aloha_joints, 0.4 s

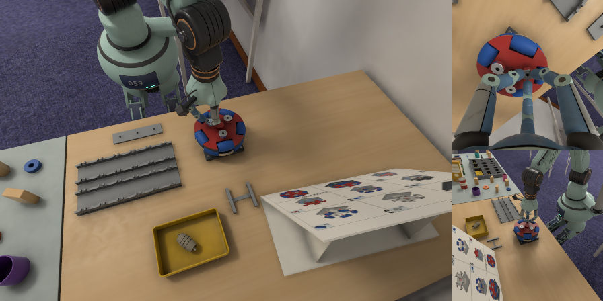R joints -30 21 98 -6 53 -163, 413 245 105, -1 -1 -100, -96 -29 1, 13, tips 0 -15 147, 13 7 147, -13 7 147. Torso joints 212. Base. Camera 791 215 572, -49 11 -86, 17 98 3
[-0.526, 0.368, 1.716, -0.111, 0.918, -2.851, 0.09, 0.000, -0.015, 0.147, 0.013, 0.007, 0.147, -0.013, 0.007, 0.147, 0.212, 0.000, 0.000, 0.000]

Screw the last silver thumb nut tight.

[-0.526, 0.371, 1.717, -0.113, 0.914, -2.911, 0.10, 0.000, -0.015, 0.147, 0.013, 0.007, 0.147, -0.013, 0.008, 0.147, 0.212, 0.000, 0.000, 0.000]
